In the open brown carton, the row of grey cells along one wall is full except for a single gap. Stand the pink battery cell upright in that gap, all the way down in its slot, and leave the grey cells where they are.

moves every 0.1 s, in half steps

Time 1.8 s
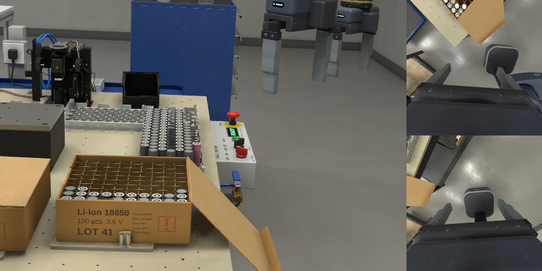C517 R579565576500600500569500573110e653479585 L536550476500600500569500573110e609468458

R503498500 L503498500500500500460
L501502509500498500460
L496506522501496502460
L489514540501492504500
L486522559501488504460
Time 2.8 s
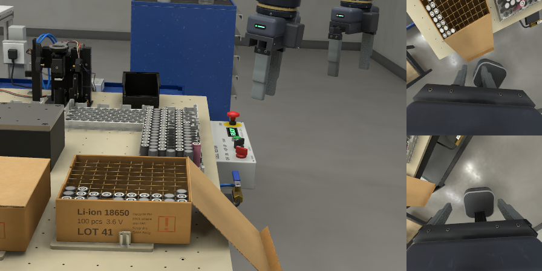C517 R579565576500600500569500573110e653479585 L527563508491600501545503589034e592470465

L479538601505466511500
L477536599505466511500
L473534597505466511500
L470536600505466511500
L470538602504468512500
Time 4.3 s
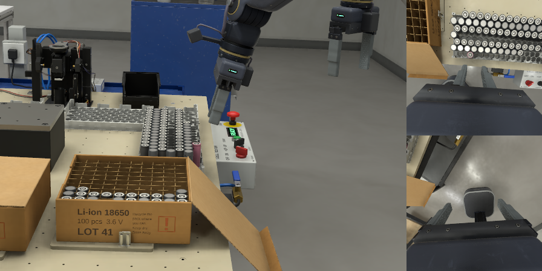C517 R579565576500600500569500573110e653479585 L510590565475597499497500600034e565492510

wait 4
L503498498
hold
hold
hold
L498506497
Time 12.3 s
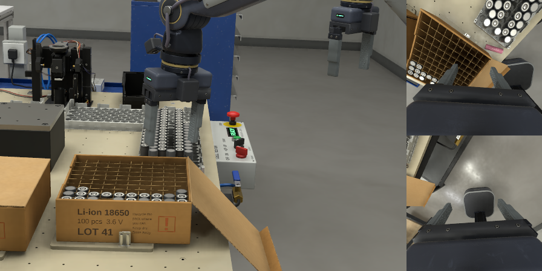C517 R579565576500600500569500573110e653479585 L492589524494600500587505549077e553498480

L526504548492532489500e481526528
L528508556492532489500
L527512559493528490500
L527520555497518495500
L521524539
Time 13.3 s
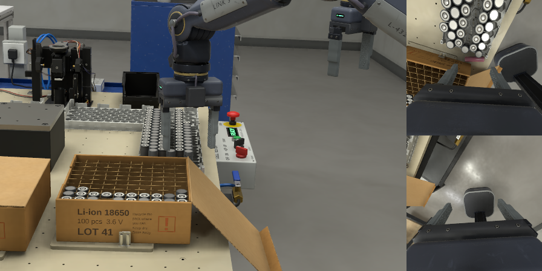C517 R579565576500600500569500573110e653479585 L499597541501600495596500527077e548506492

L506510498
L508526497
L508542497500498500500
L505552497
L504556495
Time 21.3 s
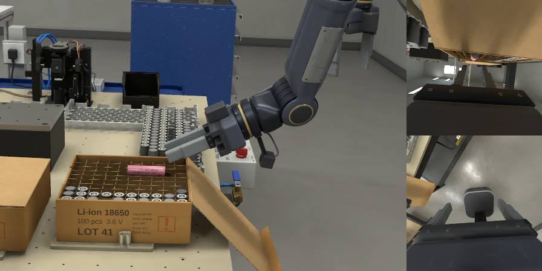C517 R579565576500600500569500573110e653479585 L490591514409542495506501400033e557494489

L510500500
hold
L503498500
hold
L502498499
L497508500
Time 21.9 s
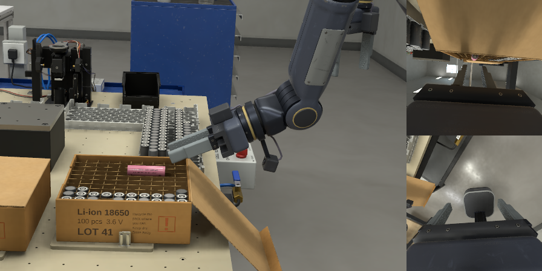C517 R579565576500600500569500573110e653479585 L491591514409541496504500400033e556494489

L490518500
L483524500500502503500
L480526499
L484522499
L493514500
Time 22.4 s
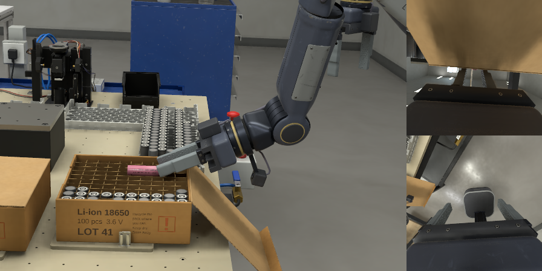C517 R579565576500600500569500573110e653479585 L486598514408540497503500400033e552500491

L500506500
hold
hold
L502498499500500500467
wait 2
L503496500
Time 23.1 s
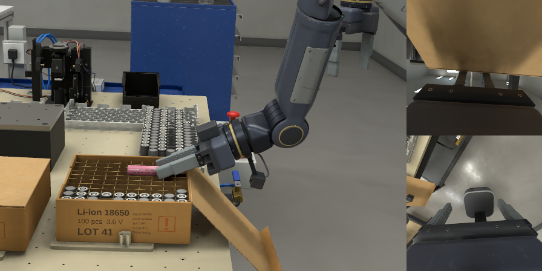C517 R579565576500600500569500573110e653479585 L486599514408540497503500400022e551501491

hold
hold
L503498500
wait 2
L504484499
L507470500502498499500
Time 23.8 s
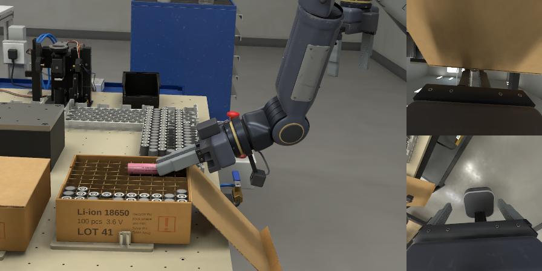C517 R579565576500600500569500573110e653479585 L486597514408540497503500400017e552500491

L508456497510492500500
L507450493521484502500
L502456486536474502500
L501466480546464502500
L495476476548460502500
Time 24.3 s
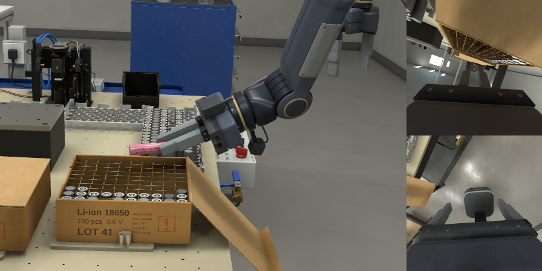C517 R579565576500600500569500573110e653479585 L487586511410542488526529408017e557493486

L493480476550460504500
L491482480551460503500
L491486480550460501500e501498474
L493486480551460503500
L496488481550462504500
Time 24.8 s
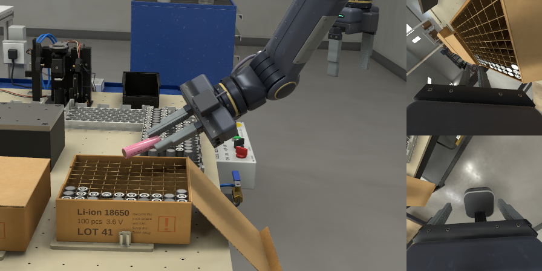C517 R579565576500600500569500573110e653479585 L484583505416549476553566447017e558491479

L496488481551460503500
L496490481550460501500
L496490481550460501500
L497490482551462503500
L497492485551460503500
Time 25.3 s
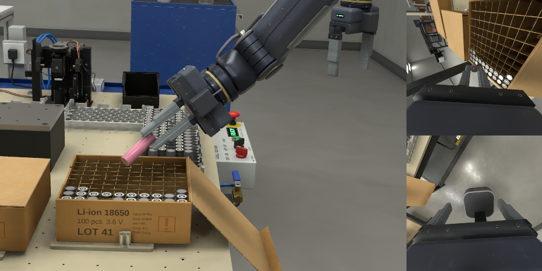C517 R579565576500600500569500573110e653479585 L482581500425560473561579506017e561489474

L495492486551460503500
L497492485548462502500
L497492485550462501500
L494492485551460503500
L493494483551460503500
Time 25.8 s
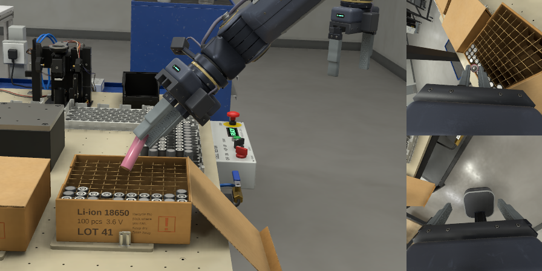C517 R579565576500600500569500573110e653479585 L480579496433571477547563562017e563487468

L493496483551460503500
L490496483550460501500
L489496481550460501500
L487496478551462503500
L484496474550462504500e505506469
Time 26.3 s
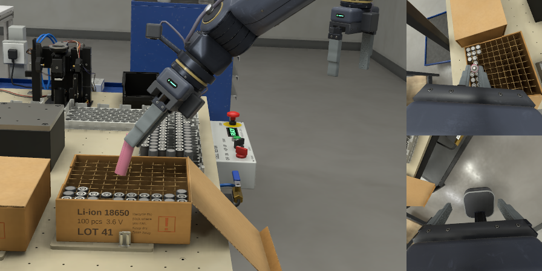C517 R579565576500600499569500573110e653479585 L476579490439578490515525596017e566487462

L483498473548462502500
L483508473538472502500
L484514474524482503500
L492516481510492500500
L499512491
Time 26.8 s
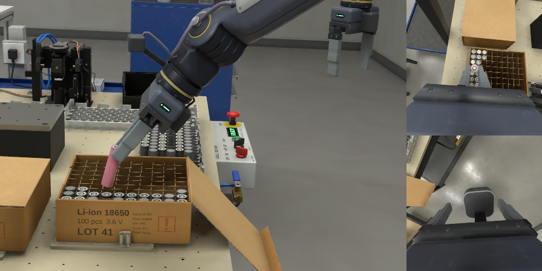C517 R579565576500600500569500573110e653479585 L472582484439580498496500600017e565490457

L502506496
L503500500
hold
hold
L503504500498498501500
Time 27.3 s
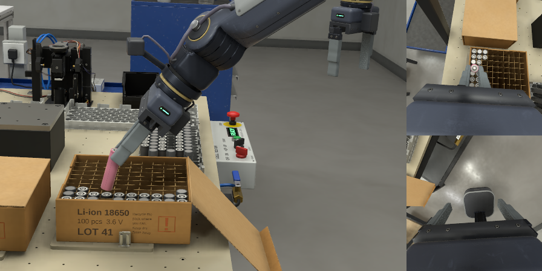C517 R579565576500600500569500573110e653479585 L471583484439579497496500600017e564490457

L501510502497498500500
L503510500
L504508499
L506504501
hold
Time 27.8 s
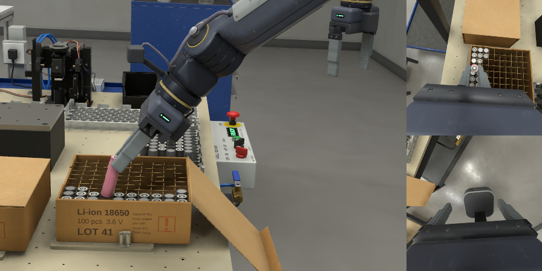C517 R579565576500600500569500573110e653479585 L472586484440580496495501600017e563491458

L503498500
hold
L502498499
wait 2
L500498497
L501500494
L502504496
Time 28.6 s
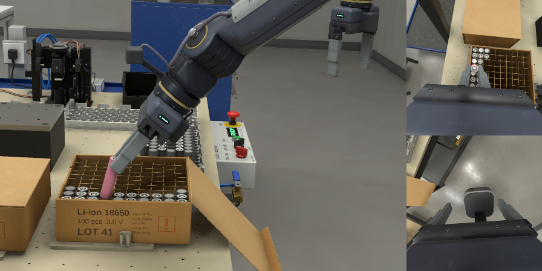C517 R579565576500600500569500573110e653479585 L471587483440580496495501600017e563492458

L503506498
L503506500
L502506499
L503504500
L506502501
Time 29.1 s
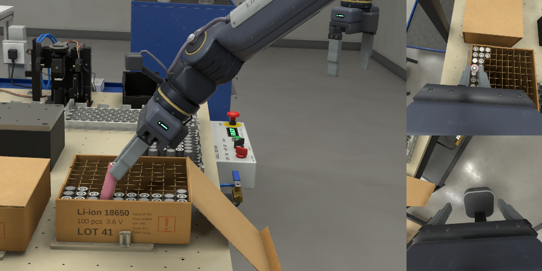C517 R579565576500600500569500573110e653479585 L471589483440580496495501600017e562492458

L503500500498500494500
L498500501500500486500
L493504500501500477500
L490504500503500476500
L493502500502500486500
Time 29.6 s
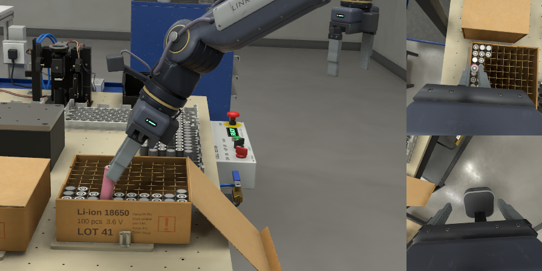C517 R579565576500600500569500573110e653479585 L469590483452588496495502600017e558498455

hold
hold
L502506499499500496500
L502516499499500488500
L502524499500500490500
